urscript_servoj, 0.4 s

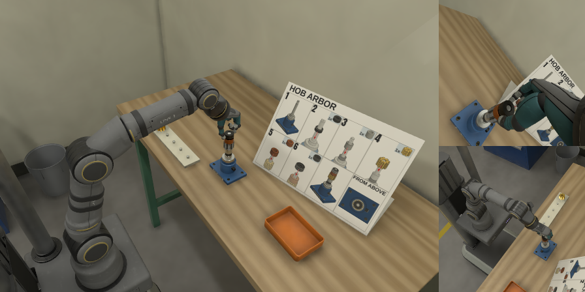R joints -5 7 -7 74 7 61 -10, 534 17 165, 1 0 -100, 99 12 1, 20, tips 13 17 104, 13 62 106, 6 37 62. Torso joints 349. Base. Camera 60 -607 781, 44 62 -65, 82 -57 1
servoj([-0.0870, 0.1298, -0.1249, 1.3001, 0.1219, 1.0684, -0.1748])
rq_move(193)
set_thumb([0.013, 0.017, 0.104])
set_index([0.013, 0.062, 0.106])
set_middle([0.006, 0.037, 0.062])
set_torso([0.349])
set_base([0.000, 0.000, 0.0000])

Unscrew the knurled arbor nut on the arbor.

servoj([-0.1842, 0.1168, -0.1352, 1.3187, -0.1438, 1.0616, 0.2634])
set_index([0.013, 0.062, 0.105])
